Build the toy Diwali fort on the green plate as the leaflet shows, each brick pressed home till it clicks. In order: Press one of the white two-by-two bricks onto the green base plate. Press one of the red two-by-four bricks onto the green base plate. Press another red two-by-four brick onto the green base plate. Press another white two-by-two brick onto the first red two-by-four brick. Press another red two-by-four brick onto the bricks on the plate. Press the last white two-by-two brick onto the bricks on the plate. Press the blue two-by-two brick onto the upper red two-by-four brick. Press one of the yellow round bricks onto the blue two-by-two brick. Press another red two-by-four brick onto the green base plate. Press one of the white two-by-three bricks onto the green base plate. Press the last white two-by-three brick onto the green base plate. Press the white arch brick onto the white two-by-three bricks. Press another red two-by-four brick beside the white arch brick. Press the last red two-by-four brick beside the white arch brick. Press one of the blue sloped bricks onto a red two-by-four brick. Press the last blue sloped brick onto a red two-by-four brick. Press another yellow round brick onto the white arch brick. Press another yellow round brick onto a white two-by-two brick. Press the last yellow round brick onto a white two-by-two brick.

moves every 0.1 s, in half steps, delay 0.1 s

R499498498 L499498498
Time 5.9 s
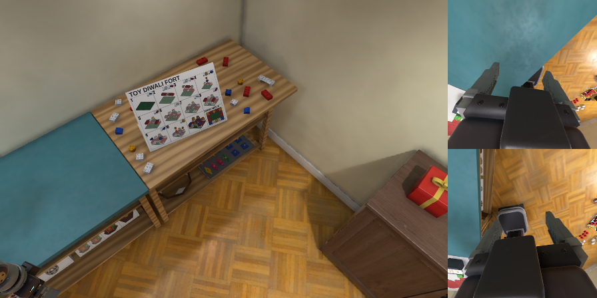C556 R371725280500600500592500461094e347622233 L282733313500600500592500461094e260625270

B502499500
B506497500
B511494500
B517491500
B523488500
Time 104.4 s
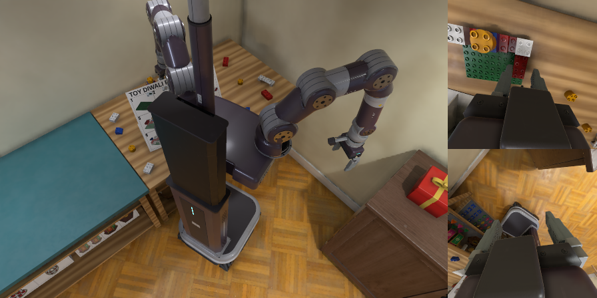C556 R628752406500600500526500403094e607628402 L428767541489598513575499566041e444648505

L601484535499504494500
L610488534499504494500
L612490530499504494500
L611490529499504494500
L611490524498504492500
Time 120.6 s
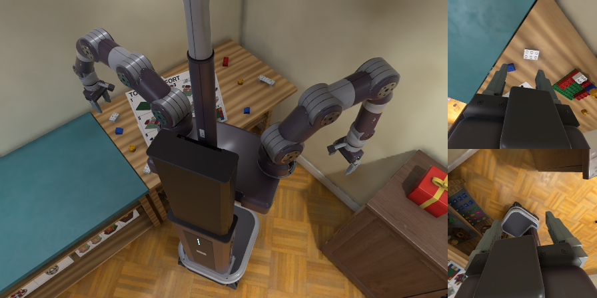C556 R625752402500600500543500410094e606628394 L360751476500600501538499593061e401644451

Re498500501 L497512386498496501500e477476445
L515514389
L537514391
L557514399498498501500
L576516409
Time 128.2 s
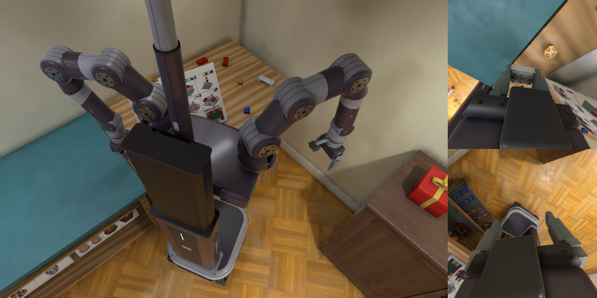C556 R608752406500600500543500410094e589628399 L397764422500600500538500593046e381639425

L448490576502564499500
L453492574502568499500
L458496574502568499500
L462496575502566499500
L466494578501566502500
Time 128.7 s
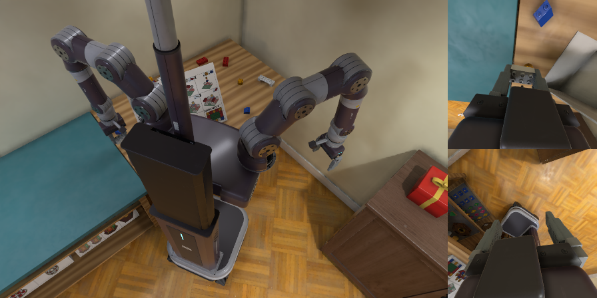C556 R608752406500600500543500410094e589628399 L384762442501600500582500557046e385635441

L470496578501568502500
L476498578500568500500e506504549
L484500581502566499500e513510544
L488500584502566499500
L494500584503566501500
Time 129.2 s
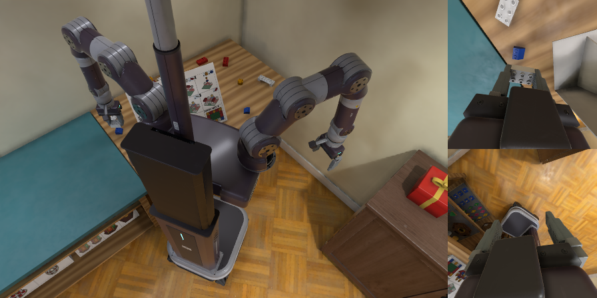C556 R608752406500600500543500410094e589628399 L376762464500600499600500497046e389636455

L502500583503566501500
L515500582502566499500
L525498582502566499500
L534500577502566499500
L540502570502566499500
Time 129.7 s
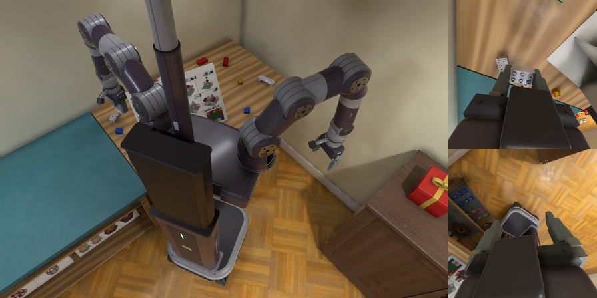C556 R608752407500600500543500410094e589628399 L378762485500600499583499444046e397640467

L547504566502566499500
L552504563502568499500
L561504558502568499500
L566504554502566499500
L569504551502566499500
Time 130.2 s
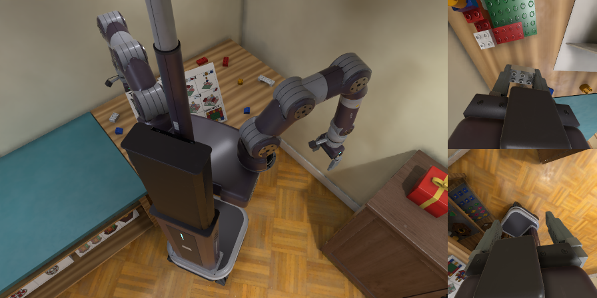C556 R608752407500600500543500410094e589628399 L392763505500600499527499404046e408644477

L571504550502566499500
L573506545502566499500
L575510538501566497500
L576510537501566497500
L578510536502564499500
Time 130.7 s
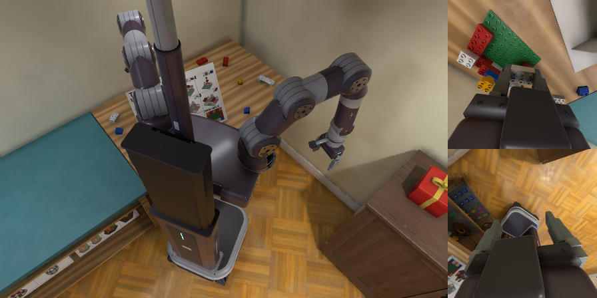C556 R608752407500600500543500410094e589628399 L412765519500600500465500406046e422648485

L585512538502560499500
L584518534502550499500
L562528521501530497500
L533536509501512497500
L513536499
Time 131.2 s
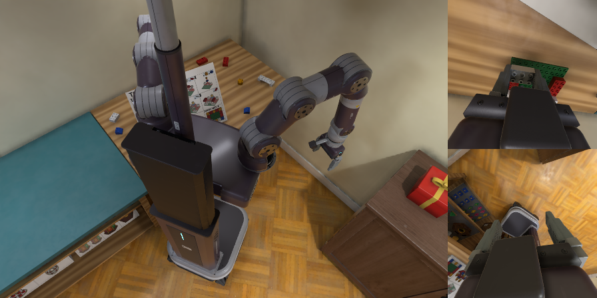C556 R609752407500600500543500410094e589628399 L433770528500600500425500434046e436654489

L503532497
L499518496
hold
hold
hold
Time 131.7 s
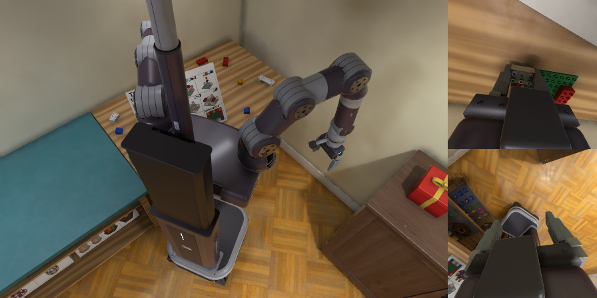C556 R609752407500600500543500410094e589628399 L434777528501600500425501434046e437660490

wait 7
L492500501500498500500
L484500504
L487502505
L493504503
L496504500
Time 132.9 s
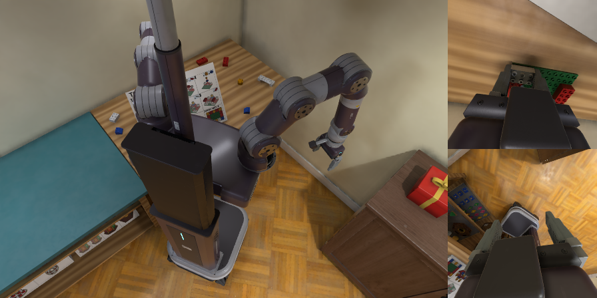C556 R608752407500600500543500410094e589628399 L432777528501600500425500434046e436661491

L499504498
L499506498
L499508498
L499512498
L499518496500500500500
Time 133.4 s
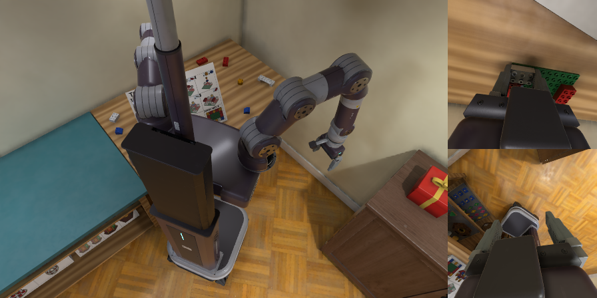C556 R609752406500600500543500410094e589628399 L432778529500600500425500434046e436663491

L499522496
L499526496
hold
hold
L499516498
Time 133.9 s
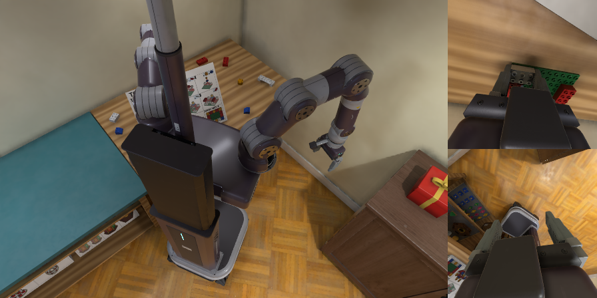C556 R609752406500600500543501410094e589628399 L432778529500600501425500434046e436663491

L501506497
L501496497
L501490497
L499490498
L499496498
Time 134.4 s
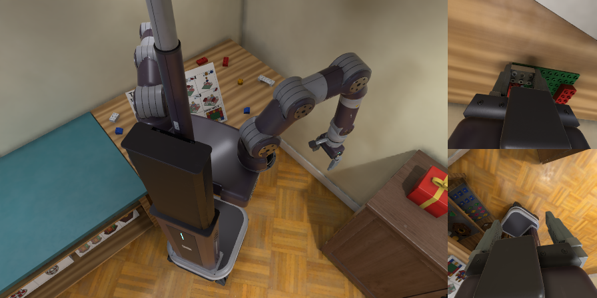C556 R608752407500600500543500410094e589628399 L432778529500600500425500434046e436662491

L499504498
L499508498
L497508499
L497508499
L497512499
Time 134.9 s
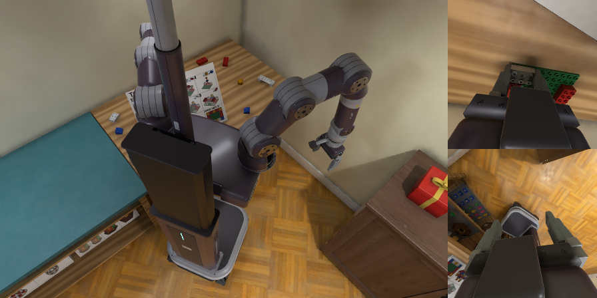C556 R609752406500600500543500410094e589628399 L432778529500600500425500434046e436662491

L497518499
L497522499
L499526498
L499520498
hold
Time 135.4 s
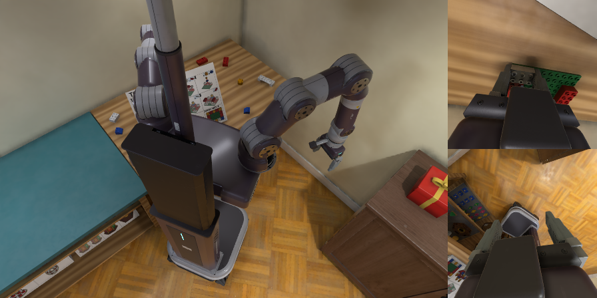C556 R609752406500600500543500410094e589628399 L432779529500600500425500434046e436664491

hold
hold
L497508499
L497498499
hold
L499496498500500500514
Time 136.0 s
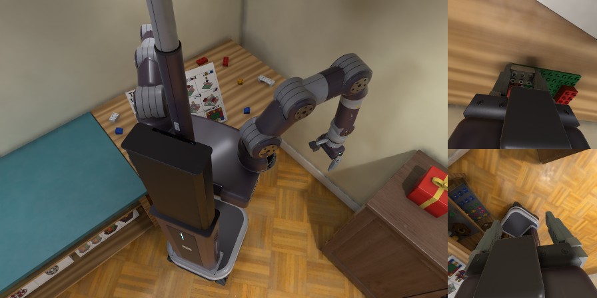C556 R609752407500600500543500410094e589628399 L432779529500600500425500434046e436664491

L499496498500500500510
hold
L499498498
hold
hold
L499486498
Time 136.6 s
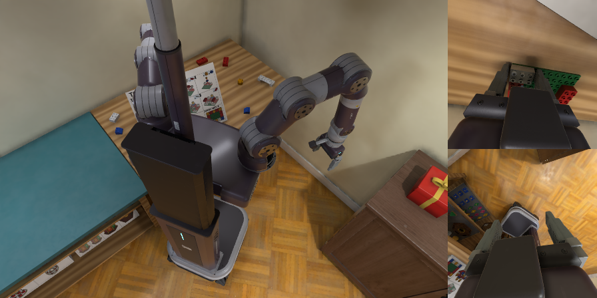C556 R609752407500600500543500410094e589628399 L432779529500600500425500434056e436663491

L499472498
L499456498
L496448495
L479456485500498500500
L457472472500494500505
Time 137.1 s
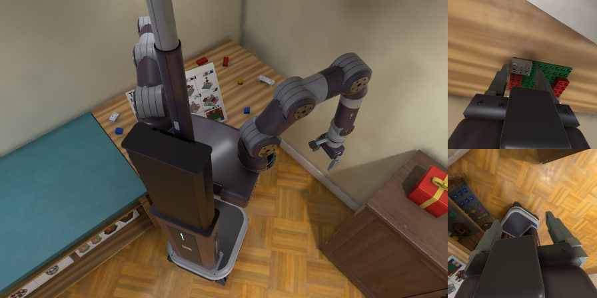C556 R609752406500600500543500410094e589628399 L431769528500600501425500433056e436655489

L431484456499486498500
L414490443499480498500
L403494437498478501500
L400496436498478501500
L398500436498476501500
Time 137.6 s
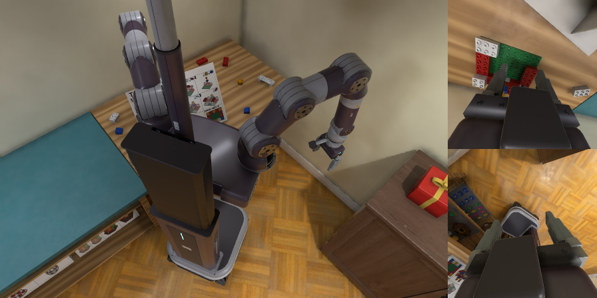C556 R608752406500600500543500410094e589628399 L410766515501600500437501423061e422648484

L400502436499476503500
L404502434499476503500
L403504432500476500500
L401510433500476500500
L405516436499478503500
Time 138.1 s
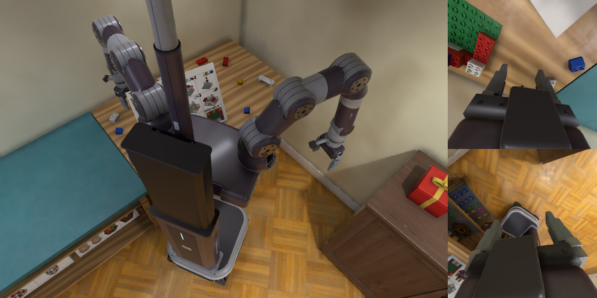C556 R608752407500600500543500410094e589628399 L383767498501600501456501410061e402647474

L413518441499480503500
L426520452499484503500
L451520468
L474518482499496503500
L489510494
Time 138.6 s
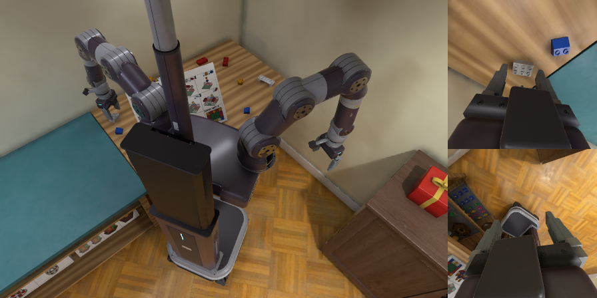C556 R608752406500600500543500410094e589628399 L365772486501600500468500405061e388653464

L497504497500500500500
hold
hold
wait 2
L502498499
hold
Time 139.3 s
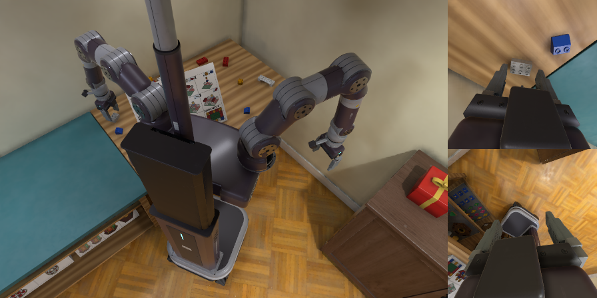C556 R608752407500600500543500410094e589628399 L363774486500600500469500405061e387655464

L502498499
hold
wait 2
L501510502
L502520506
L502526506
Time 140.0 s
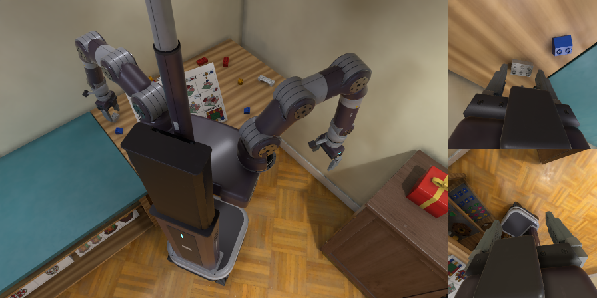C556 R608752406500600500543500410094e589628399 L364775486500600500469500405061e387655464

L501526504
L502520499
L502510499
hold
hold
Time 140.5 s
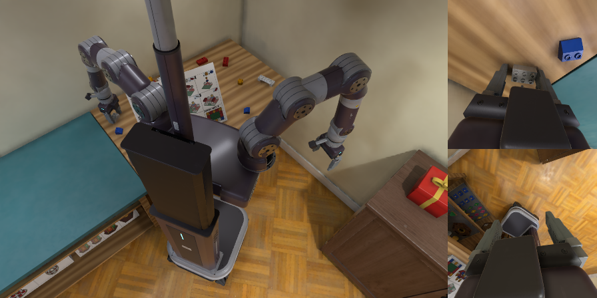C556 R608752407500600500543500410094e589628399 L364781487501600500469500405061e387661465

L499498498501500502460
L499498498500500500460
L499498498500500500460
L499498498500500500490
L502498499500500500490
L502498499500500500490
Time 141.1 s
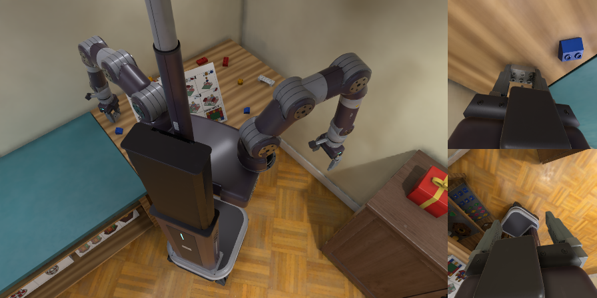C556 R608752407500600500543500410094e589628399 L364781487500600500469500405046e387661465

hold
hold
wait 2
L507488502
L520478507500502500500
L543470518500512500500
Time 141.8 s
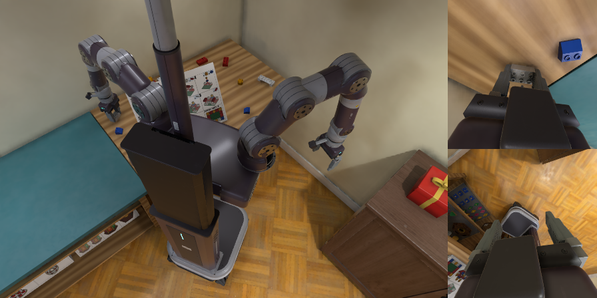C556 R608752407500600500543500410094e589628399 L365779488500600500469500405046e388660466

L566466526500522500500
L583464537500528500500
L596466542499534498500
L602468546501536497500
L602472546501536497500
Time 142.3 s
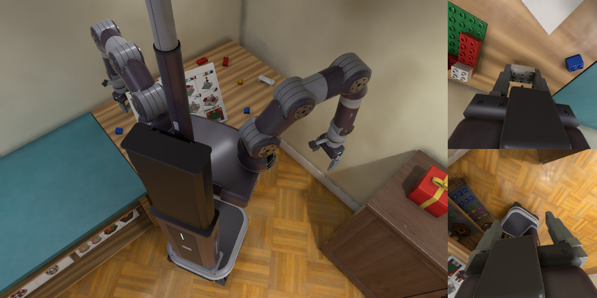C556 R608752407500600500543500410094e589628399 L386770497499600500447499415046e400650473

L601476545499534498500
L596480544499532498500
L580490535501524497500
L556506523501514497500
L530530512
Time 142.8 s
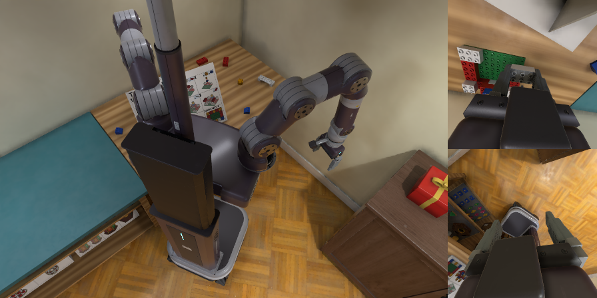C556 R609752407500600500543500410094e589628399 L408766507499600500427499431046e418645481

L508548505
L498546501502502499500
L499532498
L501514497
hold
